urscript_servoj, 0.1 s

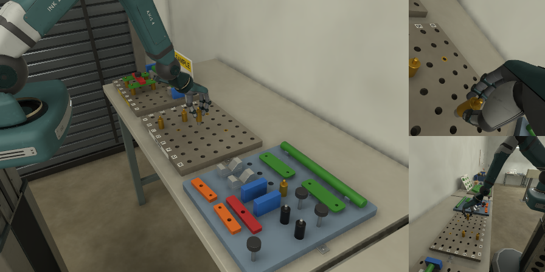R joints -29 47 114 -18 -1, 522 278 968, 0 -1 -100, 87 50 0, 14, tips 15 33 124, 24 62 125, 6 61 125. Torso joints 814. Base. Camera 370 -730 1529, 14 83 -54, 98 -20 -6
servoj([-0.5143, 0.8255, 1.9843, -0.3141, -0.0095])
rq_move(219)
set_thumb([0.015, 0.033, 0.124])
set_index([0.024, 0.062, 0.125])
set_middle([0.006, 0.061, 0.125])
set_torso([0.814])
set_base([0.000, 0.000, 0.0000])

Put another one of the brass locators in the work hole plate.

servoj([-0.5534, 0.8717, 1.9600, -0.3361, -0.0043])
rq_move(255)
set_thumb([0.016, 0.048, 0.119])
set_index([0.022, 0.053, 0.122])
set_middle([0.006, 0.053, 0.121])
